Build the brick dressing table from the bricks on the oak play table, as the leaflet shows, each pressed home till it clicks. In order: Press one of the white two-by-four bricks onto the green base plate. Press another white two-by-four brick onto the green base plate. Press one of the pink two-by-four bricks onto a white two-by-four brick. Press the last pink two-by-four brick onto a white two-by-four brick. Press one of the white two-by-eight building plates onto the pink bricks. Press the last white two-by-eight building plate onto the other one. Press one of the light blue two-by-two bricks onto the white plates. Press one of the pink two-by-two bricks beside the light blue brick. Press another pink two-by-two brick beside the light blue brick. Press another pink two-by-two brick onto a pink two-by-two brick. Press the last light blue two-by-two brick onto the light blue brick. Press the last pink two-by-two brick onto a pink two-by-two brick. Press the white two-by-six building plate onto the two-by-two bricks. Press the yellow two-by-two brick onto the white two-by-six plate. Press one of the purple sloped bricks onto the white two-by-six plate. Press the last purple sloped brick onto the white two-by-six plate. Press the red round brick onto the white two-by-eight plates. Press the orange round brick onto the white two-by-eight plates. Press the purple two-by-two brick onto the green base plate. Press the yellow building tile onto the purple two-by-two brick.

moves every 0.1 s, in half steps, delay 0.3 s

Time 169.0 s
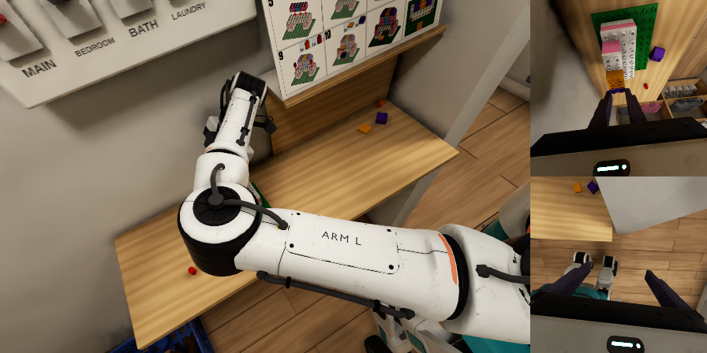C555 R627595363500600500592500539128e698550375 L444635332450581469552500415031e475569279

hold
L500500500500500500500
hold
hold
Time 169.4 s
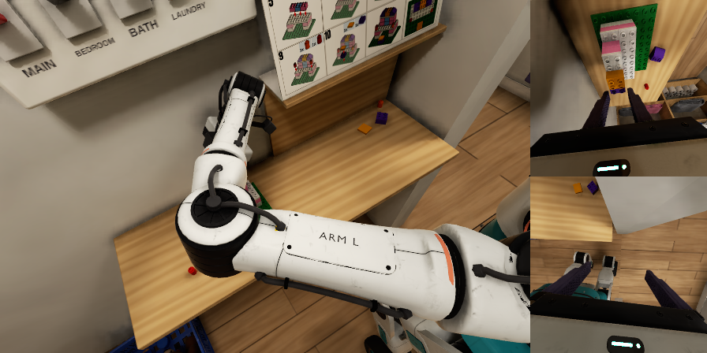C555 R627595363500600500592500540128e698550375 L444635332451582470552500415043e475569279

hold
L500490500
L499480498
L498478499
L500482494499500498504
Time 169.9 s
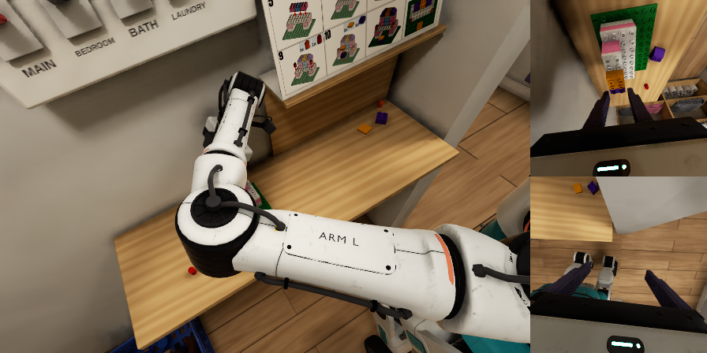C555 R627595363500600501592500540128e698550375 L444635332451582470552500415043e475568279

L506488463500508492500
L513498431503518482500
L523518418509522466500
L531534422512522450504
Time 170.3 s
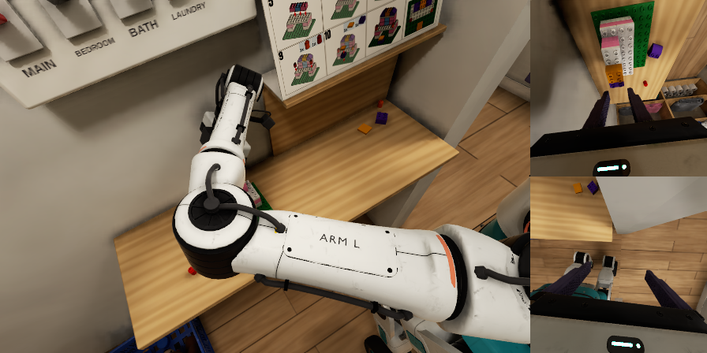C555 R627595363500600500592500540128e698550375 L444630331452582470551499414043e475567274

L533542436515522439497
L536542452518520434500
L534542469520516429500
L537544483520514427500
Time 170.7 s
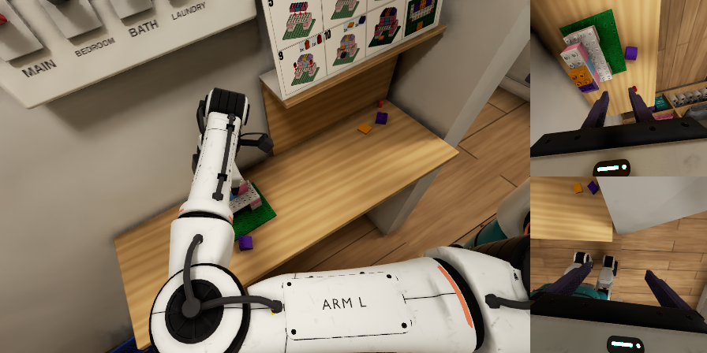C555 R627595363500600500592500540128e698550375 L449635314474595483535493406047e475572248

L534542496522514427500
L533538505523510430500
Re500500500 L524530510518506449500e490506551
L516522512511504467500
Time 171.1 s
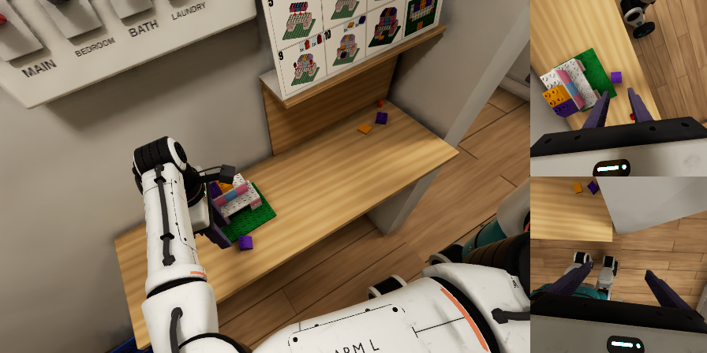C555 R627595363500600500592500540128e698550375 L457645308526596499519493402044e476574244

L509510508506502486500
L504506501
L500500500500500500500
hold
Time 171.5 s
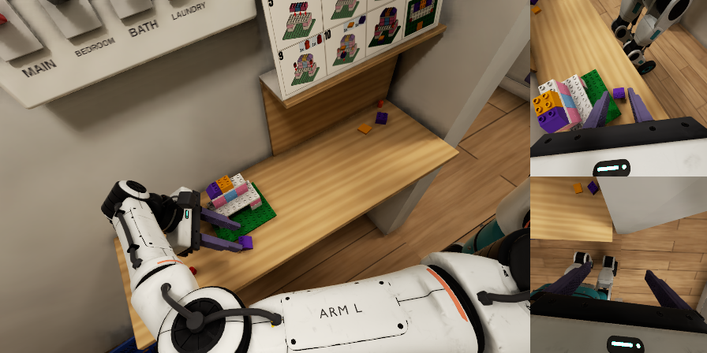C555 R627595363500600501592500540128e698550375 L462651310558581507513499401044e474576254

hold
hold
L506512498500498500500
L511522497
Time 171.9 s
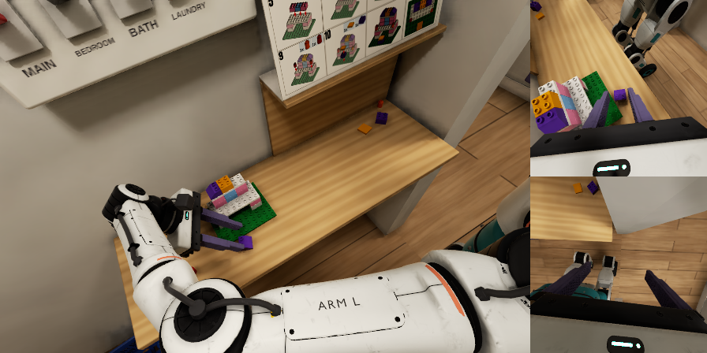C555 R627595363500600500592500540128e698550375 L462651310559581507513500401044e474576254

L514526498500498500500
L513526500
L506520500
L502512501
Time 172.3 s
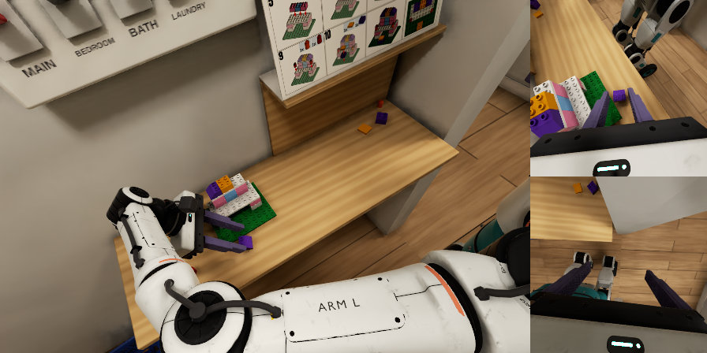C555 R627595363500600500592500540128e698550375 L464654309559581508514500401044e474577252

hold
hold
L500500500500500500460
L500500500500500500460
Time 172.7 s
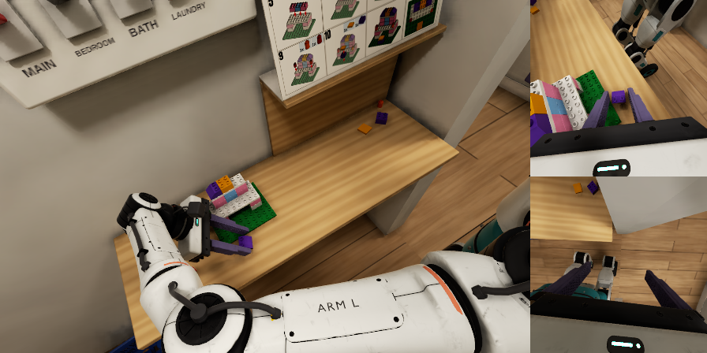C555 R627595363500600500592500540128e698550375 L465658310559581508514500401044e474577253

L500500500500500500460
hold
hold
L500500500500500500469
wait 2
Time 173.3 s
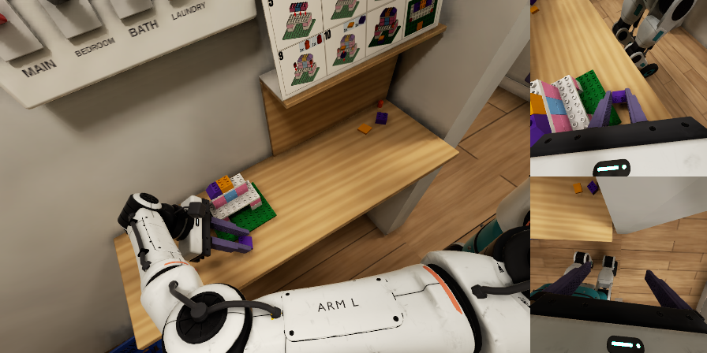C555 R627595363500600500592500540128e698550375 L465658310559581508514500401031e474577253

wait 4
L496486501
L497470505
L510454520496494501500
L527442540490490503500
L532438559489484503500
L530438572490480503500
